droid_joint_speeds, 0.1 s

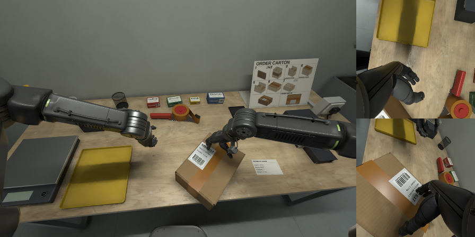R joints 77 56 -98 121 69 -60 16, 411 -168 1034, -20 -26 -94, 58 75 -33, 81, tips 13 -11 103, 17 88 105, 3 90 105, -10 90 102, -24 88 86. L joints 100 38 -123 122 57 -60 -118, 485 110 1068, 75 -37 -54, 40 -40 83, 25, tips 12 -20 104, 17 -58 105, 4 -59 105, -11 -59 102, -23 -61 92. Torso joints 891. Base. Head 0 49. Camera 132 0 1558, 66 0 -75, 0 -100 0

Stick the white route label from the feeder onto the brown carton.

[-0.08, -0.04, -0.02, -0.12, -0.05, 0.08, -0.05, 0.00, 0.000, 0.000, 0.000, 0.000, 0.000, 0.000, 0.000, 0.000, 0.000, 0.000, 0.000, 0.000, 0.000, 0.000, 0.000, 0.00, 0.00, 0.00, 0.00, 0.00, 0.00, 0.00, 0.68, 0.000, 0.000, 0.000, 0.000, 0.000, 0.000, 0.000, 0.000, 0.000, 0.000, 0.000, 0.000, 0.000, 0.000, 0.000, 0.000, 0.000, 0.000, 0.00, 0.00, 0.00]
